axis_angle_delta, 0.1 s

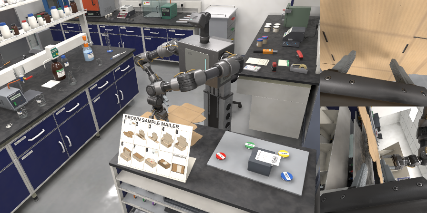R 256 -205 898, 38 93 -5, 2 5 100, 34. L 481 -6 928, -24 0 -97, 0 -100 0, 88. Base. Camera 1415 1117 1995, -53 -65 -54, -73 68 -9

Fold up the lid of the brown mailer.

right position: -1.1 1.1 -0.6; rotation: 0.90 -0.43 -0.01 2.7; gripper: 3.2
left position: 0.0 0.0 0.0
base: 0.0 0.0 0.0
